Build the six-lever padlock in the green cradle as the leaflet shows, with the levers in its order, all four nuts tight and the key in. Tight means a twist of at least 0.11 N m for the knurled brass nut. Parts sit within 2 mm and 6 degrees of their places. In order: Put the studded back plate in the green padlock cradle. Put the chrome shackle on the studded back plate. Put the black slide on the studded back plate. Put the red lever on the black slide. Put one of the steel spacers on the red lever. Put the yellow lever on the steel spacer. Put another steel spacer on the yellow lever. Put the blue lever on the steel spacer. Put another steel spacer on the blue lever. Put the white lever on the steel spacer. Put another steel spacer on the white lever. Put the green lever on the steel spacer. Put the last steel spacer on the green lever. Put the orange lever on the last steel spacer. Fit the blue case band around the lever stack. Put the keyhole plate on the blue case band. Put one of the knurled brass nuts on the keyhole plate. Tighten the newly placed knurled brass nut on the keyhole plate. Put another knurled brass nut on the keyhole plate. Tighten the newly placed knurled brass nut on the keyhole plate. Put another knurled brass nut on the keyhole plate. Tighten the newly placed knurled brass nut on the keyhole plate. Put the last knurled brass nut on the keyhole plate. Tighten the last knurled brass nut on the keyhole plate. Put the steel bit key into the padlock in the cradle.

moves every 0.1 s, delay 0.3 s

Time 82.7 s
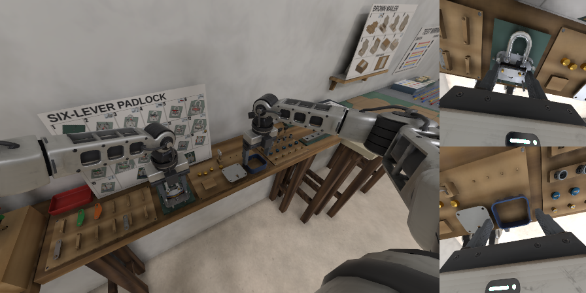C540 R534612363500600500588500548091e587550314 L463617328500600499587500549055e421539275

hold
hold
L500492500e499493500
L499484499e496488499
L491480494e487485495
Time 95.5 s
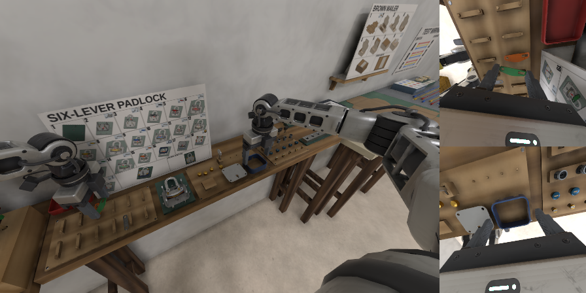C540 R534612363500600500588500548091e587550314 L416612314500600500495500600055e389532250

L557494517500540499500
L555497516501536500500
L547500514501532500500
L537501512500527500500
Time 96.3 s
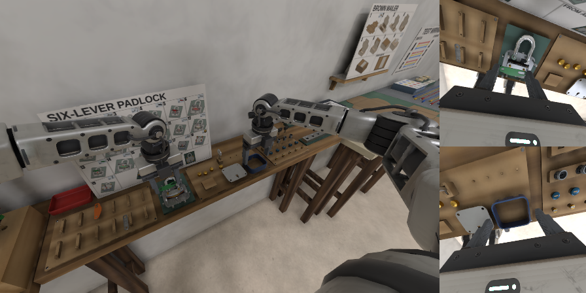C540 R534612363500600500588500548091e587550314 L461608328500600500586500551055e416534273

hold
hold
hold
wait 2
L500506501
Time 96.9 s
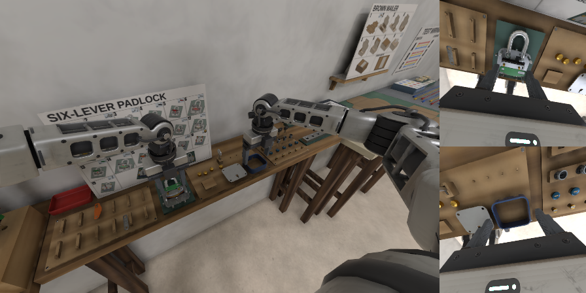C540 R534612363500600500588500548091e587550314 L463610328500600500588500548055e419535274

L500511501501500499500
L500513500
L500512500
L500508500
hold
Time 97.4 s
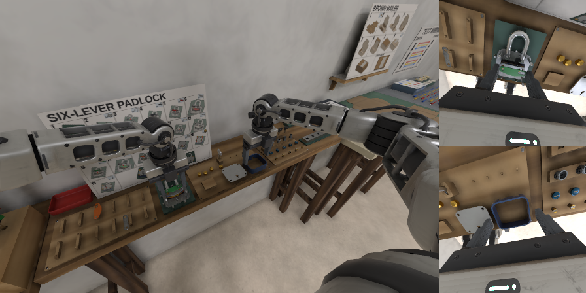C540 R534612363500600500588500548091e587550314 L463613328501600500588499548055e420537274

hold
hold
L500500500500500501515
L500500500500500501506
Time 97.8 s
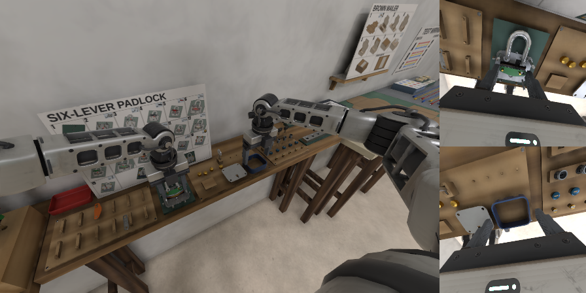C540 R534612363500600500588500548091e587550314 L463616328501600500588499548055e420538274

L500500500500500500500
hold
hold
hold
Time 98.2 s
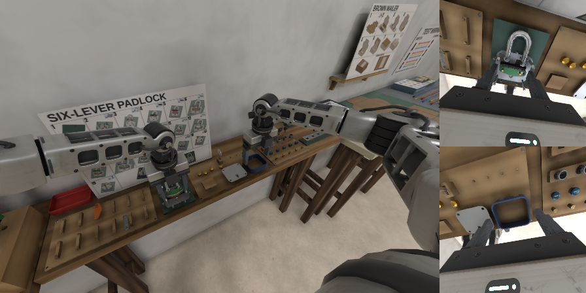C540 R534612363500600500588500548091e587550314 L463616328500600500588500548061e420538274

L500491500
L499483499500498500500
L493481495500490500500
L486485489500480500500
L476491484500467500500
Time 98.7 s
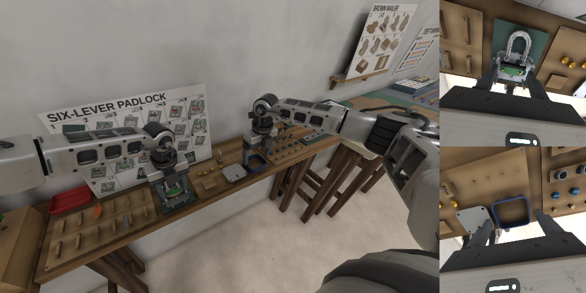C540 R534612363500600500588500548091e587550314 L463615328500600500588500548061e420538274

L470498479499457500500e471489483
L468502477499453500500e471490481
L469504477499452500497
L468508477500453500507
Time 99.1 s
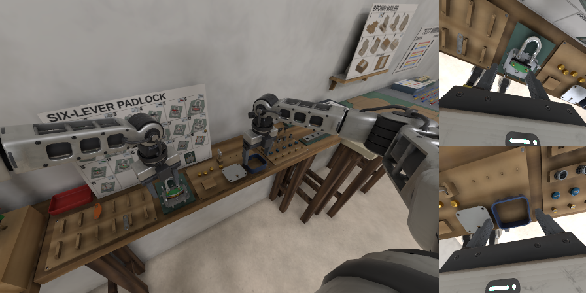C540 R534612363500600500588500548091e587550314 L457608324500600501570499572061e412532271

L467512477500454500500
L471514479500457500500
L476514482499462500500
L484513488500476500500
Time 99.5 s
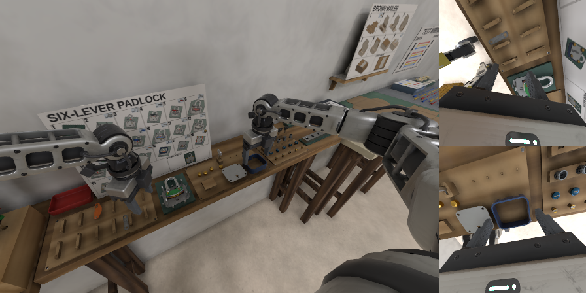C540 R534612363500600500588500548091e587550314 L443610314500600500506500600058e399530262

L492511494500490500500
L497507498
hold
hold
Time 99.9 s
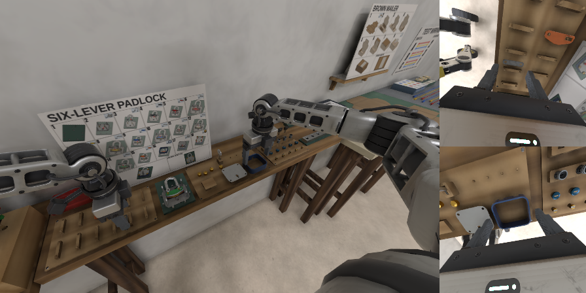C540 R534612363500600500588500548091e587550314 L432616306500600500454500589058e392531254

hold
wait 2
L499504500500499500500
L499509500
L499510500500499500500
